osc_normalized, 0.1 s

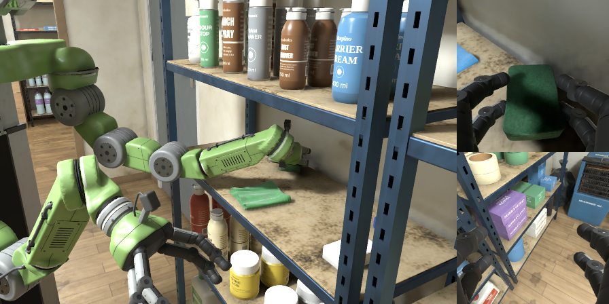R 644 -289 87, 85 -22 -47, -26 -97 0, 99, tips 18 -58 147, 18 57 147, -18 57 147, -18 -58 147. L 676 426 38, 5 88 -46, 100 -6 0, 52, tips 18 34 147, 18 -34 147, -18 -35 147, -18 35 147. Camera 818 -678 452, -28 90 -34, 95 30 0

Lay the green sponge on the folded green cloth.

[0.000, 0.000, 0.000, 0.000, 0.000, 0.000, -0.58, 0.000, 0.000, 0.000, 0.000, 0.000, 0.000, 0.000, 0.000, 0.000, 0.000, 0.000, 0.000, -0.003, -0.014, 0.016, 0.000, 0.000, 0.000, 0.18, 0.000, 0.000, 0.000, 0.000, 0.000, 0.000, 0.000, 0.000, 0.000, 0.000, -0.006, 0.002]
